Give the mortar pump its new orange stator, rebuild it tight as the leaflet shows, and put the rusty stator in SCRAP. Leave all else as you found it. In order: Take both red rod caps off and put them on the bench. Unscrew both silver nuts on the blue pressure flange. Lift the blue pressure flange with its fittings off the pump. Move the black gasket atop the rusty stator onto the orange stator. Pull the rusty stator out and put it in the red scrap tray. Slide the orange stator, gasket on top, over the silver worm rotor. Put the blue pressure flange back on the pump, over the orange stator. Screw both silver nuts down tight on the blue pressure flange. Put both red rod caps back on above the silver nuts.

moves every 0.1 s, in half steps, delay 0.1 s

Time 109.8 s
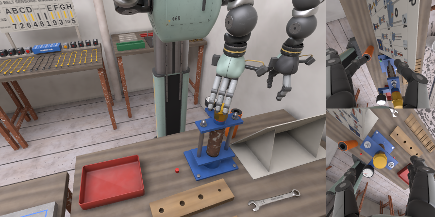C538 R551591378500600500451500413126t500428646i523575646m500574647r477575646e481490385 L606601400500600500497500400064t500542645i523401632m500460647r477397629e653505450

Rt500498499 Lt500502500i500497497m500498500r500501501
Lt500510502i500503502m500490502r500508506
Lt500522502i500510507m500478502r500518512
Lt500526501i500517511m500475501r500522514
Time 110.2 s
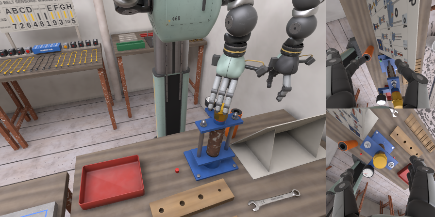C538 R551591378500600500451500413126t500424645i523574647m500574647r477574647e481490385 L606601400500600500497500400082t500550647i523407637m500450649r477405635e653505450

Lt500523499i500514508m500477498r500521512
Lm500485497
Lt500508498m500492498
Lt500507498
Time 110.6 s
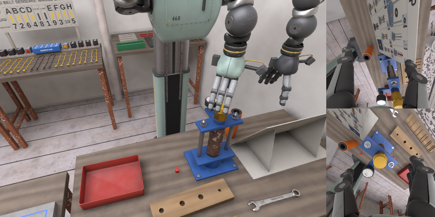C538 R551591378500600500451500413126t500424645i523574647m500574647r477574647e481490385 L606601400500600500497500400125t500571646i523425648m500428647r477424646e653505450

Lt500504499
R498510502t500504500i500496500m500496500r500497500 Lt500495499i500503498m500504500r500504500
R498532502t500507500i500493500m500493500r500493500 Lt500489500i500507498m500508500r500508500
R498558502t500510500i500490500m500490500r500490500 Lt500489500i500510498m500510500r500510500
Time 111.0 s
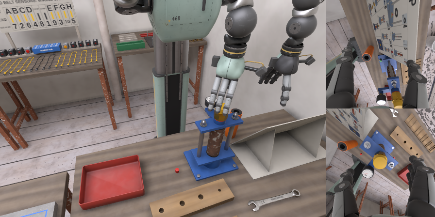C538 R551593378500600500451500413126t500426645i523572647m500572647r477572647e482490385 L606601400500600500497500400125t500571646i523428649m500428647r477428647e653505450

R500580500t500511500i500490500m500490500r500490500 Lt500491500i500507498m500511500r500510500
R500582500t500509500i500490500m500490500r500490500 Lt500493500i500507499m500511500r500510500
R500562502t500508500i500490500m500490500r500490500 Lt500494500i500509500m500511500r500511500
R498542502t500506500i500489500m500489500r500490500 Lt500495500i500510500m500511500r500510500
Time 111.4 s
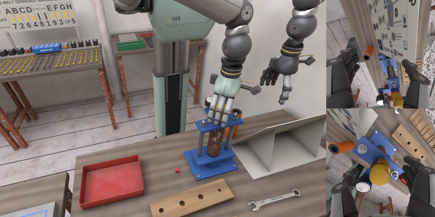C538 R551609377500600500451500413103t500438645i523559647m500559647r477559647e485500382 L606601400500600500497500400101t500560646i523440647m500442647r477441647e653505450

R498530502t500506500i500489500m500489500r500490500 Lt500494499i500511500m500511500r500511500
R495520503t500507500i500489500m500489500r500490500 Lt500494499i500511500m500511500r500511500
Rt500507500i500489500m500489500r500490500 Lt500493499i500511500m500505500r500509500
R498500502t500508500i500496500m500496500r500490500 Lt500492500i500505500m500505500r500504500
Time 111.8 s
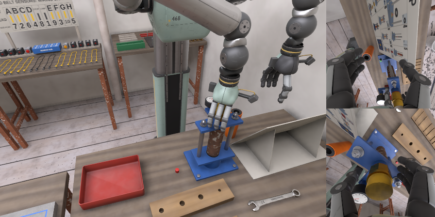C538 R551615377500600500451500413084t500445646i523546647m500546647r477547647e487504380 L606601400500600500497500400082t500554645i523452647m500455647r477454647e653505450

Rt500509500i500495500m500495500r500496500 Lt500491500i500504500r500503500
Rt500510500r500496500 Lt500500501m500502500
Rt500502500i500499500m500499500r500500499 Lt500492500i500507499m500507499r500507499
Rt500503499i500497499m500496499r500495499 Lt500500499i500501500m500501500r500501500
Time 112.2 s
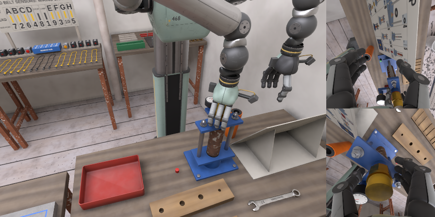C538 R551615377500600500451500413069t500454646i523541647m500541647r477540647e487505380 L606601400500600500497500400072t500548646i523458647m500459647r477459647e653505450

Rt500498500i500499500m500499500r500499500 Lt500496499m500499500
Rt500502499i500496500m500496500r500497500 Lr500497500
Rt500504499i500495500m500495500r500495500 Lt500498500
Rt500504500i500495500
Rt500505500i500495500m500495500r500495500
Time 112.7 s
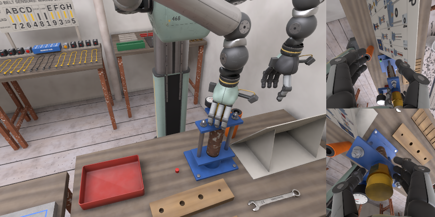C538 R551615377500600500451500413064t500455645i523537647m500537647r477537647e487505380 L606601400500600500497500400069t500545645i523458647m500458647r477458647e653505450

Rt500505500i500495500m500495500r500495500
Rt500505500i500495500m500495500r500495500
Rt500505500i500495500m500495500r500495500
Rt500505500i500495500m500495500r500495500
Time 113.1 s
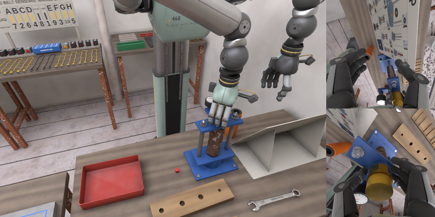C538 R551615377500600500451500413053t500460645i523532647m500531647r477531647e487505380 L606601400500600500497500400068t500544645i523458647m500458647r477458647e653505450

Rt500505500i500495500m500495500r500495500
Rt500505500i500495500m500495500r500495500
Rt500505500i500495500m500495500r500495500
Rt500505500i500495500m500500499r500495500
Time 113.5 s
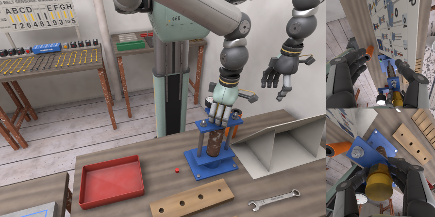C538 R551615377500600500451500413042t500466645i523525647m500526647r477525647e487505380 L606601400500600500497500400068t500544645i523458647m500458647r477458647e653505450

Rt500501500i500495500m500501500r500495500
Ri500495500r500495500
Rt500499500i500495500r500495500
Ri500495500r500495500
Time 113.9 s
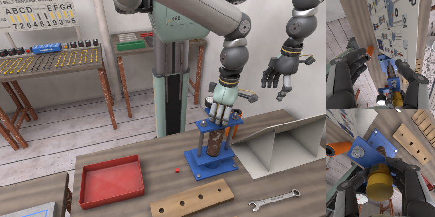C538 R551615377500600500451500413042t500467645i523520647m500527647r477519647e487505380 L606601400500600500497500400068t500544645i523458647m500458647r477458647e653505450

Ri500495500r500499500
Ri500495500r500501500
Ri500495500r500501500
Ri500495500
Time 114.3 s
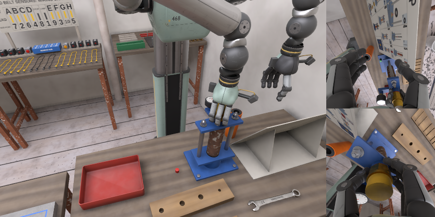C538 R551615377500600500451500413043t500467645i523513647m500527647r477518647e487505380 L606601400500600500497500400068t500544645i523458647m500458647r477458647e653505450

Ri500495500
Ri500494500
Ri500494500
Rt500502500i500498499m500499500r500498500
Rt500512498i500494497m500494499r500494498
Rt500521494i500490494m500489497r500489496
Rt500523493i500488494m500488497r500488496
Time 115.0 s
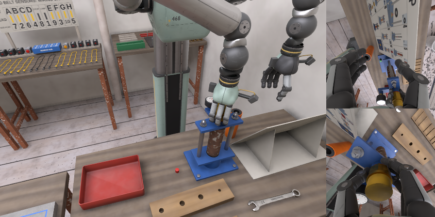C538 R551615377500600500451500413040t500468645i523509647m500526647r477517647e487504380 L606601400500600500497500400068t500544645i523458647m500458647r477458647e653505450

Rt500515496i500491496m500492498r500492497
hold
Rm500491498
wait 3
R495494503502500500500
R495492503502500502500
R497490504501500504500t500516495r500492497
